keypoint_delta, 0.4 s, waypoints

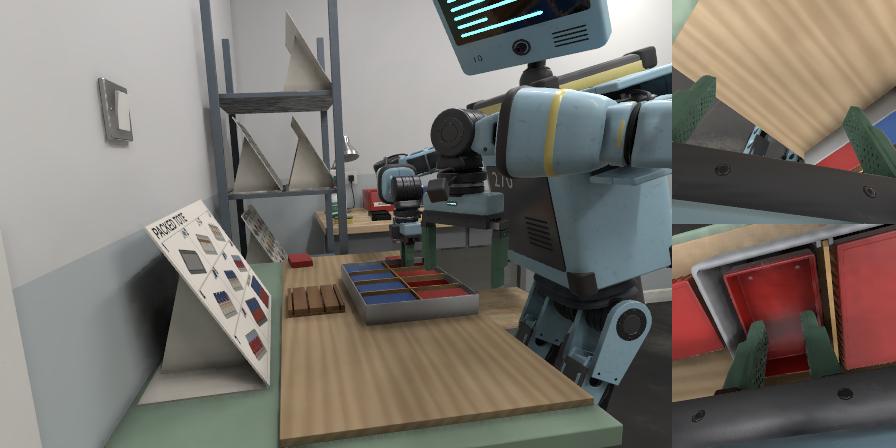R 182 293 1045, 0 100 0, 14 0 -99, 30. L 187 179 592, 0 100 1, -61 -1 79, 110. Base. Camera 344, -1 16 99, 100 5 0

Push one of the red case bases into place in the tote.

R500512500500501500500501500 L500500500 B500500500
